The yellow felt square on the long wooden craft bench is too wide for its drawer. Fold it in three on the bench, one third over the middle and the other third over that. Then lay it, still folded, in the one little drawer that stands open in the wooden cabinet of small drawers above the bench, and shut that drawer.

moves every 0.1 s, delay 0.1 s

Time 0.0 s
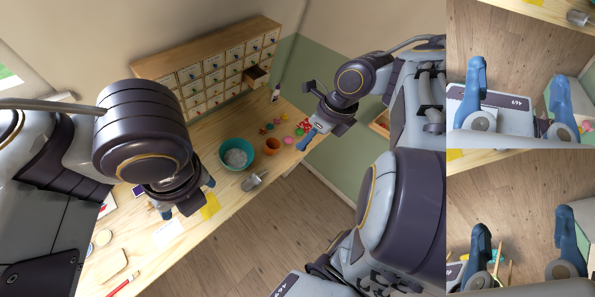C559 R562590308500600500579500561072e541529251 L489573266499600500579500561072e474535209 E463559

hold
Le497503503
Le492507509
Le487511513
Le485514516
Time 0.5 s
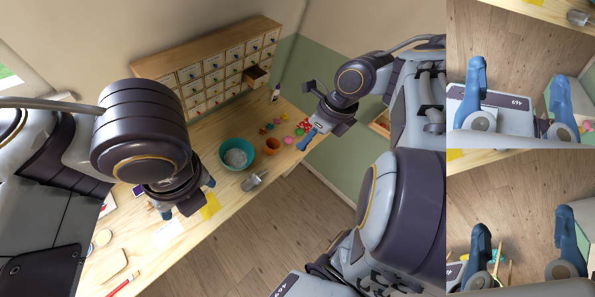C559 R562589308500600500579500561072e542529251 L489573266499600500579501561072e473536210 E463559

Le486513514
hold
hold
hold
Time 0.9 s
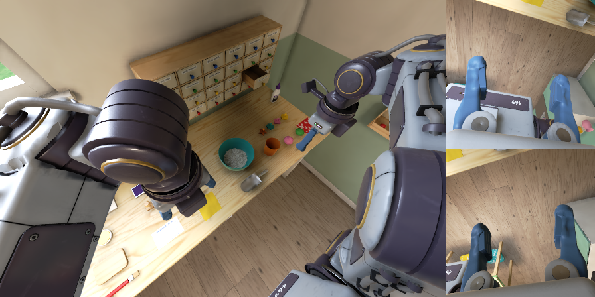C559 R557589309500600500580500560072e536529252 L484573268499600500580500560072e463540217 E463559

hold
B500500499
B500502494
B501506484
B502510473
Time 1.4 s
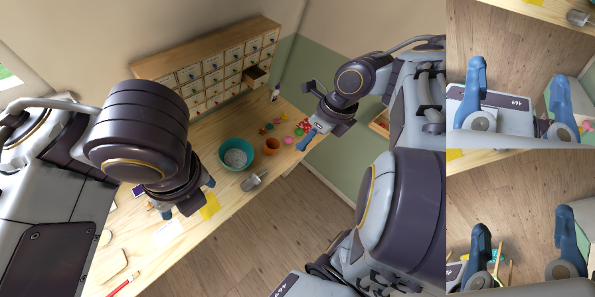C559 R557589308500600500580500560072e536529252 L484573268499600500580500560072e462540217 E463559

B502514462
B503518452
B503521444
B504524436
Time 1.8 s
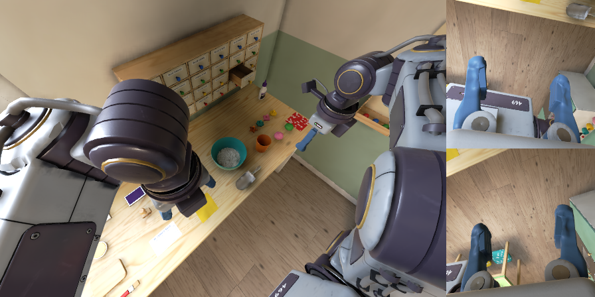C559 R559589310500600500581500559072e537528254 L485572270499600500581500559072e463539219 E463559

B505526429
B506528424
B506529421
B506529419
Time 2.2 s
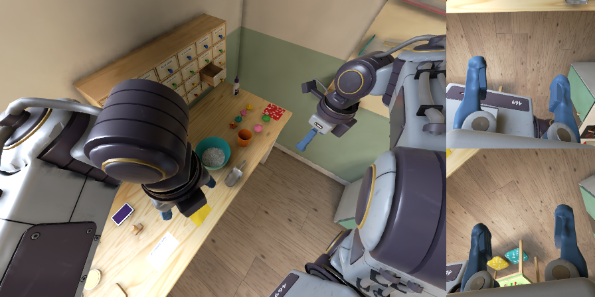C559 R559589310500600500581500558072e537528254 L485572270499600500581501558072e463539220 E463559

B506530417
B506530418
B506529421
B505527425
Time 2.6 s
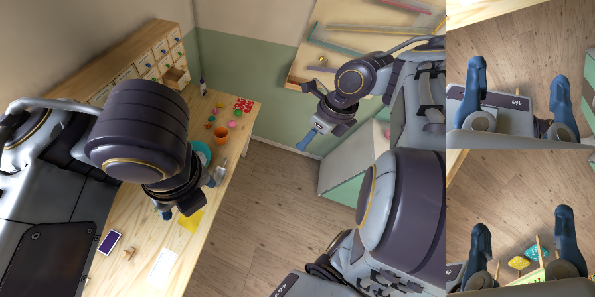C559 R560589309500600500581500558072e538528253 L486572269499600500581501558072e464539219 E463559

B505525430
B504523437
B504520445
B503517454
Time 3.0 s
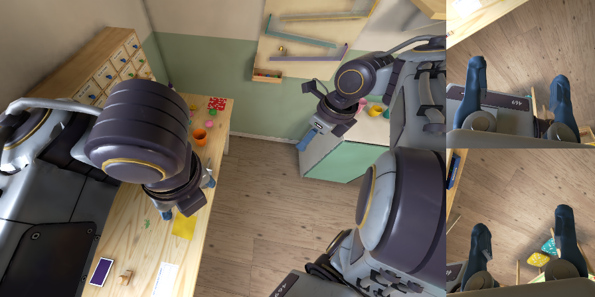C559 R565588311500600500581500559072e544528255 L492572271499600500581501559072e469539221 E463559

B502513463
B501510474
B501506485
hold
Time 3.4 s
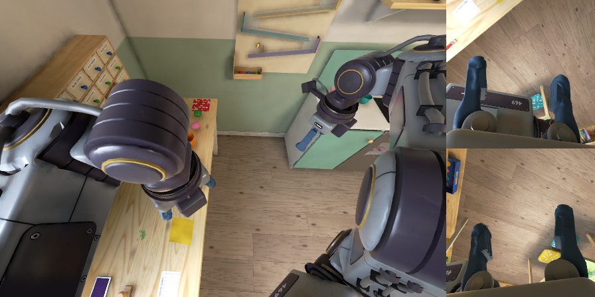C559 R564588312500600500580500560072e544528256 L491572271499600500580500560072e470539220 E463559

hold
hold
hold
hold
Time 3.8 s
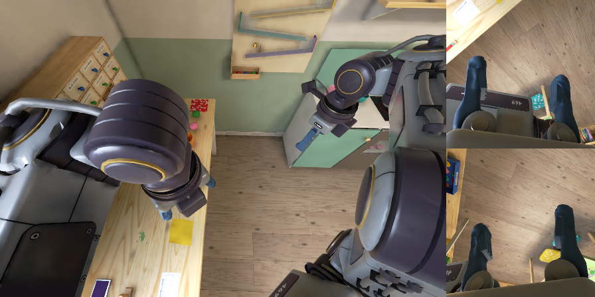C559 R564588312500600500580500561072e543528256 L491572271499600500580500561072e470539220 E463559

R500503500e500503500 L500503500e500503500
R500510500e500510500 L500510500e500510500
R500520500e499519500 L500520500e500519500
R500528500e498526501 L500528500e501525501
R500532500e497528501 L500533500e502528501
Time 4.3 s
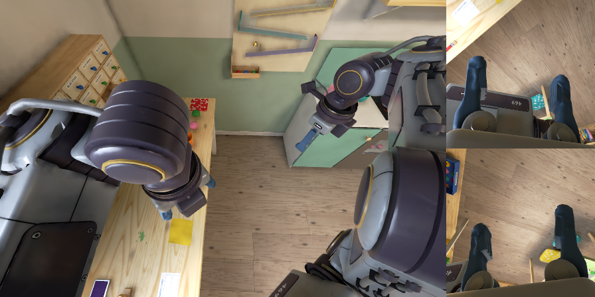C559 R562593312500600500580500560072e542533255 L490577270499600500580500561072e469544219 E463559

R500531500e498528501 L500531500e501527501
R500528500e499527500 L500528500e500527500
R500526500e500527500 L500526500e500526500
R500524500e501526499 L500525500e499526499
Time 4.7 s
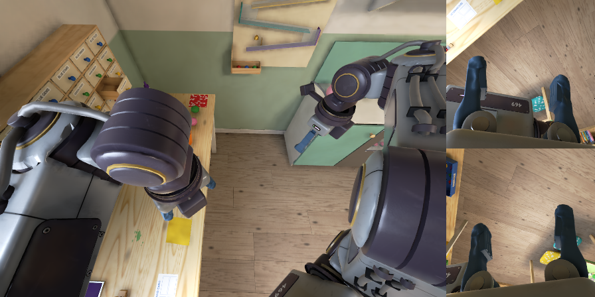C559 R554596309500600500579500561072e533534253 L482579267499600500579500561072e462545216 E463559

R500519500e504524498 L500520500e498525498
R500512500e504516498 Le498517498
R500505500
R500501500
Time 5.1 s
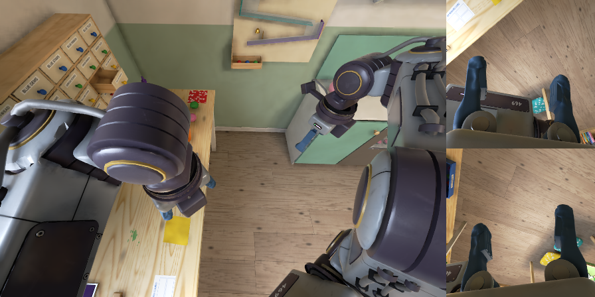C560 R557591309500600500579500561072e537530252 L485574267499600500579500561072e464541216 E463559

hold
hold
E502500
E518501
E548501
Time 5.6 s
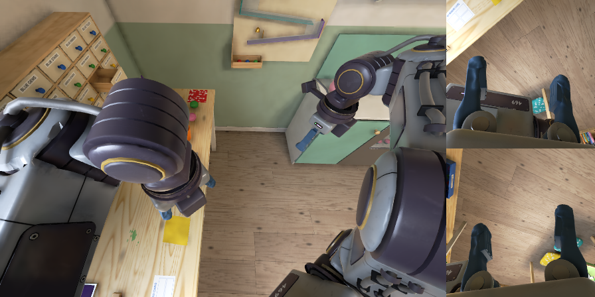C559 R558591310500600500579500561072e538531254 L485575268499600500579500561072e464542217 E463559

E581502
E607503
E615503
E603503
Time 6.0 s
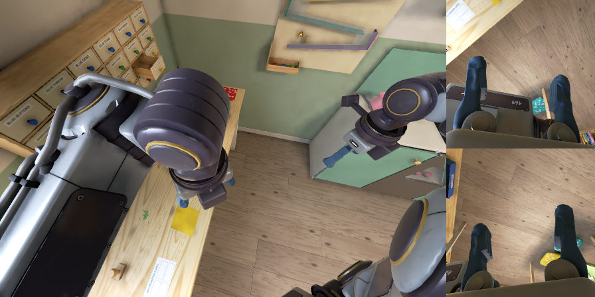C559 R575584296500600500591500542072e543524245 L495568271499600500591500542072e463535226 E478559

E573502
hold
hold
hold
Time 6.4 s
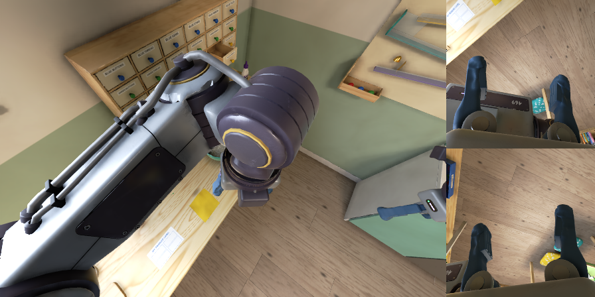C560 R593593263500600500600500504072e544533228 L510577270500600500600500504072e464544241 E499560

hold
hold
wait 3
Re502497493
Re502495489
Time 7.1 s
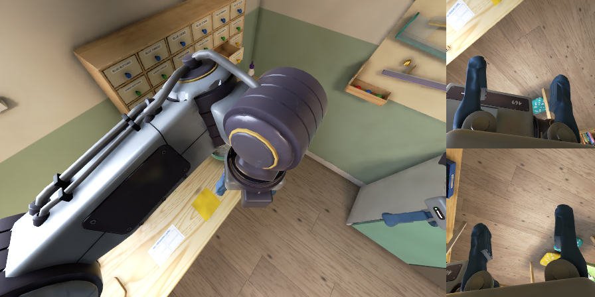C560 R595593260500600500600500500072e544533227 L511577270500600500600500500072e464544242 E500560

R497504501501499501500 L498505500499499500500
R494509502502498501500 L497511500498497500500e504492487
R493510503 L497511501498497499500e506485475
Le506481468
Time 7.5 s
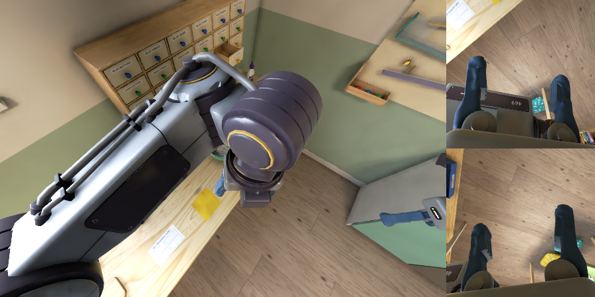C560 R594595260499600501600501501072e545532224 L511578270500600499600500501072e464543242 E500560

R498503501501500500500 Le503481468
L500499502e500484471
R500500500 Le498486474
Le496488477
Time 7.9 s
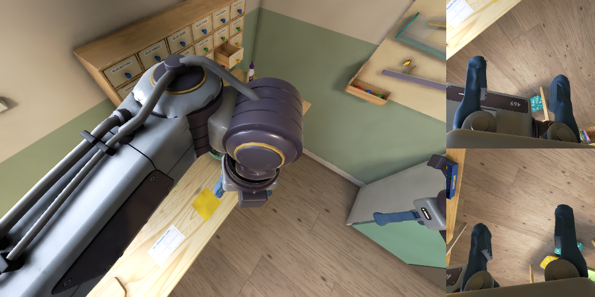C560 R593596260499600502600501502072e543533225 L511580270500600498600500503072e466537231 E500560

Le495490480
L500500500501500500500
Le495494486
hold
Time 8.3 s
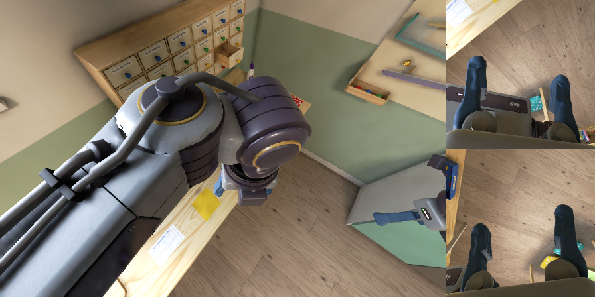C560 R593596260499600502600501502072e543533225 L511580271500600498600500503072e464534225 E500560

hold
L499500499e497497493
hold
hold
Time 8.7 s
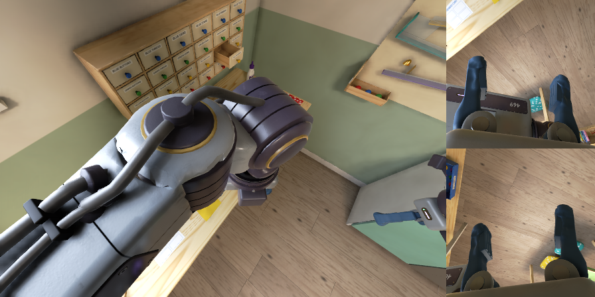C560 R593596260499600502600501502072e543533225 L511580271501600498600499504072e463533222 E500560

Le504501501
Le508503503
R500500500 L499500500e511505505
L499500500500500500500e510505504
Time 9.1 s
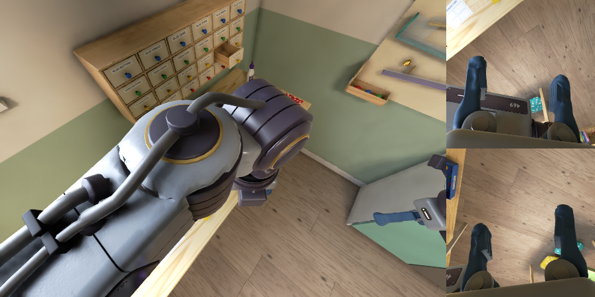C560 R593596260499600502600501502072e543533225 L511580271500600499600500503072e463533222 E500560

Re503498492 Le510505504
R498503501501499500492e503496488 L499502501e508505505
R489516504504497502500e499498491 L494517503497495499500e500505515
R478532508507494504485e495500494 L489534505494490497497e496502505
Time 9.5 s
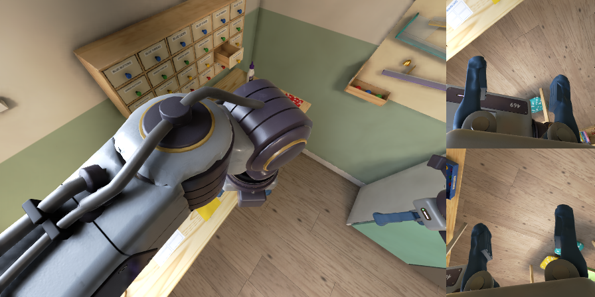C560 R593597260499600503600501502072e544532223 L511580271500600499600500503072e464533223 E500560

R468546512510491505500e495501498 L484550507491486496500e471510538
R463553513512489505482e496502504 L481558508491484495496
R462555513513489506500 L475564507489483496500
R461556514513489506491 L463573504488480498500
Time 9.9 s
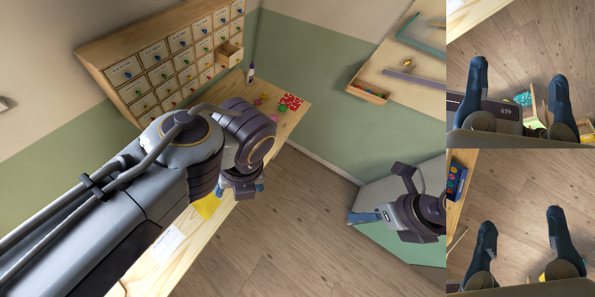C560 R584610264493599512599505511052e543532222 L511591274508599492599494515068e461534228 E500560

R460556514513489506500 L458576503487480500500
R460557514513489506490 L468570506489481498497
R461556513514490506500 L478565508490482496500
R461556513514490507490 L480563508490482495500
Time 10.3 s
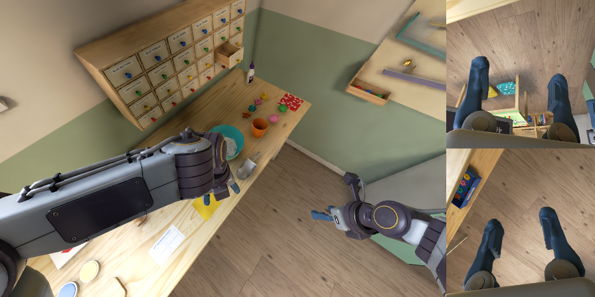C560 R570629269484596525596509526039e544535231 L500615276515597480593493537065e445546248 E500560

R459556513514489507500 L480562509489482495500
R459555511514489507489e519543553 L480562509489482495497
R458554507514489507500 L481562510490482495500
R456553502515489507500 L481562510490483495500
